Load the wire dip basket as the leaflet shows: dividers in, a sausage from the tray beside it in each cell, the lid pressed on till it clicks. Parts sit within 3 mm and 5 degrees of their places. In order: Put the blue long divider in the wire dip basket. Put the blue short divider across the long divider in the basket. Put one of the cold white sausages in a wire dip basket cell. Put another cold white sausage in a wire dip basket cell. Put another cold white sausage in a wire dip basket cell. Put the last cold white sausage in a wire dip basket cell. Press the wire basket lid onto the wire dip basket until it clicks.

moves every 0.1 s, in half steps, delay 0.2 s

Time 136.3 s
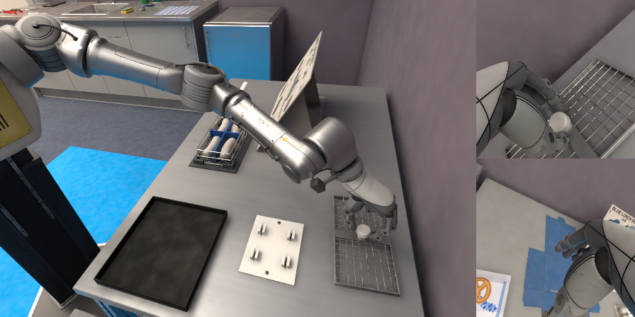C539 R407582261498600500579502438104t509490633i525612635m507613635r489613631e312554238 L562636348500600500411500546024t515471634i526431635m507431635r489456571e472577417

Lt500496499i499501500m500502499
Lt501488498i499503499m500505498r500500498
Lt501486497m500506498r500500497
Lt501490498m500504499r500500497
Lt501489497i499505498m500506498r500500497
Lt501490497r500500497
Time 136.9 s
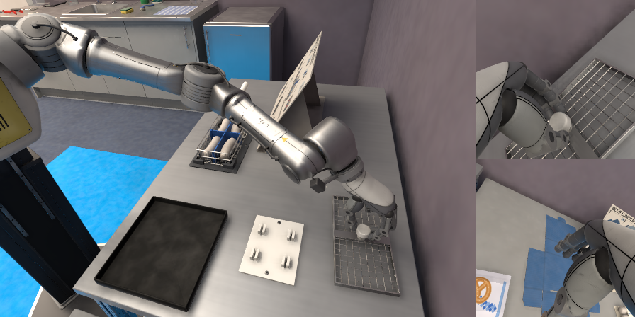C539 R407582261498600500579502438104t509490633i525612635m507613635r489613631e312554238 L562636348500600500411500546022t515470634i526431635m507431635r489456569e472577417

Lt501488497i499506498m500507498r500500497
Lt501488497r500500497
L497496501t501488497i499506499r500499497
L497492501t501487497r500499497
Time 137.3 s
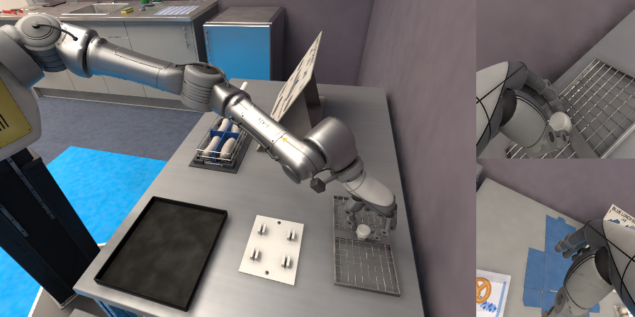C539 R407582261498600500579502438104t509490633i525612635m507613635r489613631e312554238 L562636348500600500411500546022t515470634i526432635m507432635r489456564e472577417

L497484501t501487497r500499497
L497476501t501487497m499507497r500499498
L495468502t501487497e505482498
L493460501t501486496i499507498m499508497r500498499e506478501
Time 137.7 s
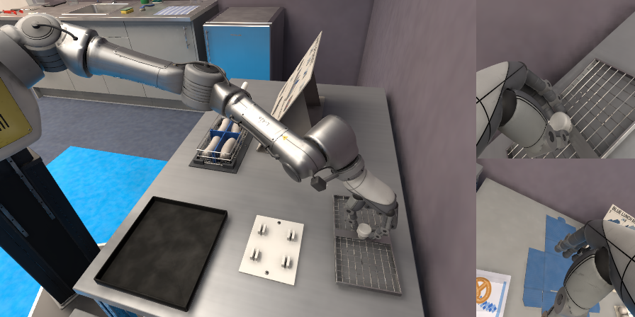C539 R407582261498600501579502438104t509490633i525612635m507613635r489613631e312554238 L562634348500600500411500546022t515470634i526432635m507432636r489455561e472576418

L491454500t501484496i499508498m500509497e506478501
L491450500t501483495
L488452505t501483495
L484456510500502500500t501483495
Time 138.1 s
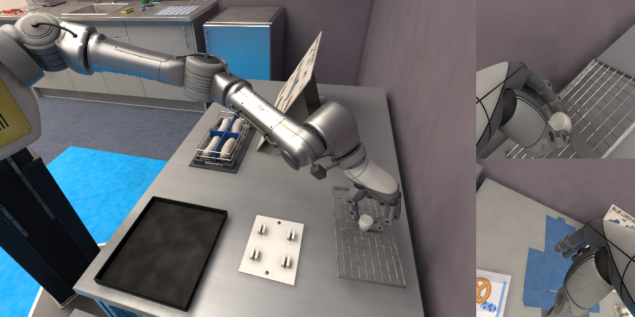C539 R407582261498600500579502438104t509490633i525612635m507613635r489613631e312554238 L561625348500600500411500546021t515470634i526432636m507432636r489453560e474571421

L471462517t501483495i499508497
L458466525499502502500t501483495
L444468530499504502500t501483495
L433468533t501483496
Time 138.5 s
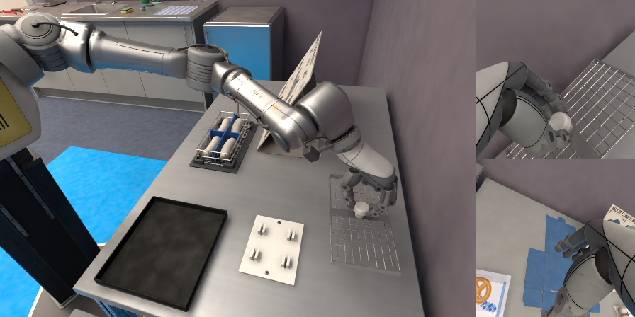C539 R407582261498600501579502438104t509490633i525612635m507613635r489613631e312554238 L555617351500600499412501547021t515469634i526432635m507432636r489453560e474569431

L425470536502502501500t501483496
L417472538501502503500t501483495m500509496e490484571
L434480531501502503500t501483495e490486554
L467490517501502503500t501483495e496492521
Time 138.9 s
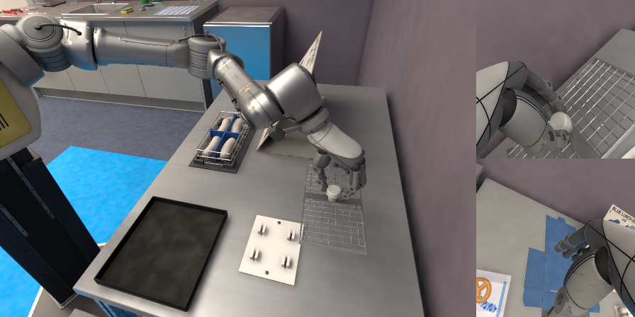C539 R407582261498600501579502438104t509490633i525612635m507613635r489613631e312554238 L539610358501600499413501549021t515469634i526432635m507432636r489453560e472566449

Lt501483495i498507498m499509496
Lt501483495
Lt501483495
Lt501483495
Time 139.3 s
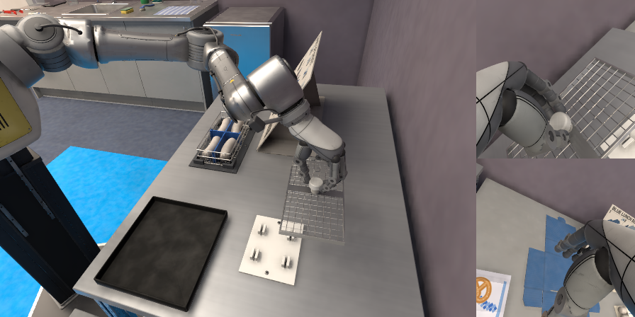C539 R407582261498600501579502438104t509490633i525612635m507613635r489613631e312554238 L536610360500600500413500549021t515469634i526432635m507432635r489453560e472565452

Lt501483495
L496494503t501483495
Lt500483495
Lt500483495
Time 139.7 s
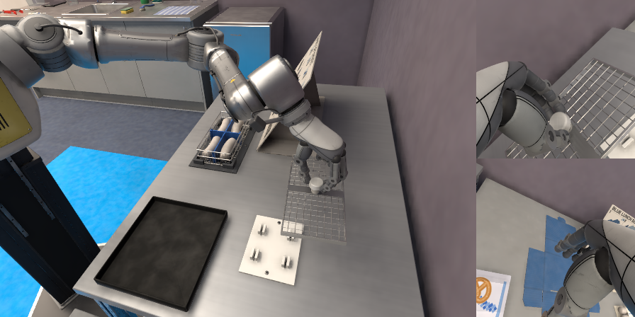C539 R407582261498600500579502438104t509490633i525612635m507613635r489613631e312554238 L535609361500600500413500549021t515469634i526432635m506432635r489453560e472565452

Lt500483495
Lt500483495
L491496504t500483495
L458494521t500483495
L422490538500502500500t500483495
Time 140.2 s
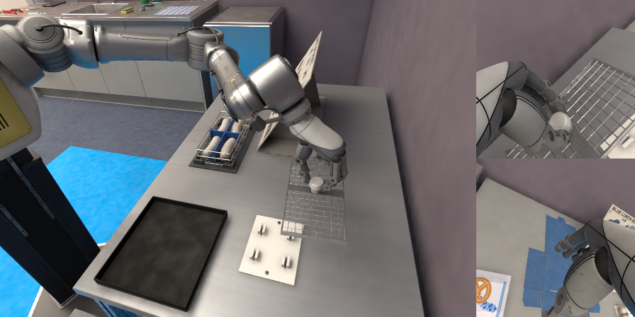C539 R407582261498600500579502438104t509490633i525612635m507613635r489613631e312554238 L535609361500600500413500549021t515469634i526432635m506432635r489453560e472565453

L409490545498504499500t500483495
L413494547500504500500t500483495
L419496548t500483495
L425494549502502501500t500483495e473468560
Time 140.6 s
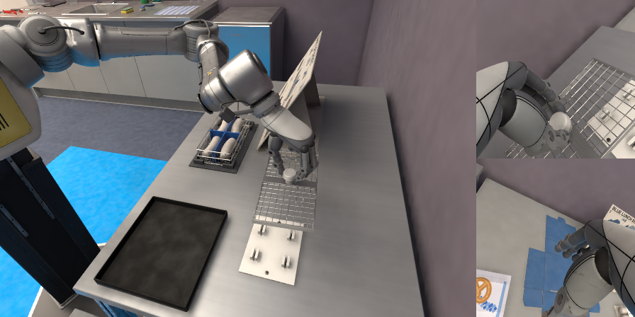C539 R407582261498600500579502438104t509490633i525612635m507613635r489613631e312554238 L517608370501600499414501551021t515469634i525432635m506432635r489453560e466562468

L430494549500504500500t500483495
L431494550t500483495
L438492554501504503500t500483495
L448492557t499483495
